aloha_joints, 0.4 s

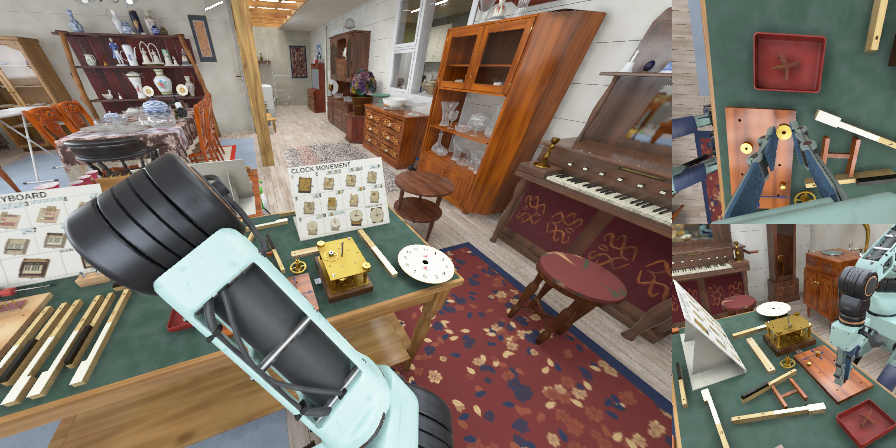R joints -51 38 -37 85 24 65 85, 526 243 91, 1 0 -100, 97 25 1, 24. Torso joints 231. Base. Camera 2 103 604, 76 -30 -58, -37 -93 0
[-0.887, 0.666, -0.649, 1.486, 0.425, 1.126, 1.477, 0.17, 0.231, 0.000, 0.000, 0.000]

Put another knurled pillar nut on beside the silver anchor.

[-0.786, 0.576, -0.646, 1.479, 0.362, 1.205, 1.136, 0.10, 0.230, 0.000, 0.000, 0.000]
